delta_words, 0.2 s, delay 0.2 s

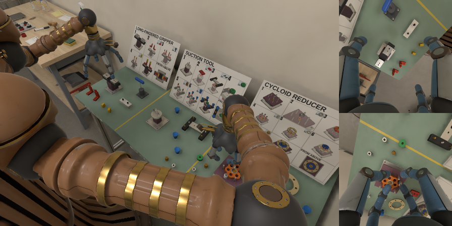R 187 770 469, 1 100 0, 89 -1 46, 45, tips 0 -33 179, 32 0 179, 0 32 179, -32 0 179. L -416 685 1018, 0 100 0, 59 0 -81, 195, tips 0 110 179, 110 0 179, 0 -110 179, -110 0 179. Base. Camera 900, -4 73 68, 100 6 0

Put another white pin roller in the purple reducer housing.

R left 97 down 5 near 2 ccw 19 open 1t500499500i501500500m500500500r499500500 L right 0 B500500500
